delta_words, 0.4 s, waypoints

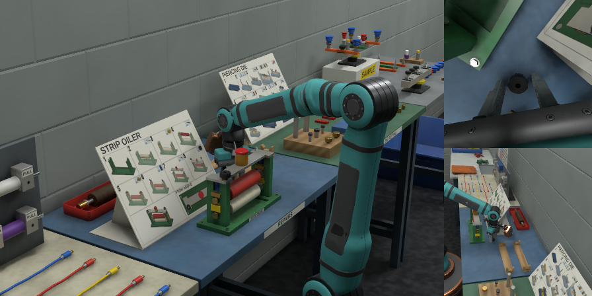R 38 887 2114, 0 100 0, -95 0 -30, 46. Base. Camera 1724, 0 34 94, 100 0 0

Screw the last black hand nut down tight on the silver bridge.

R down 1 tipaway 0 close 40 B500500500
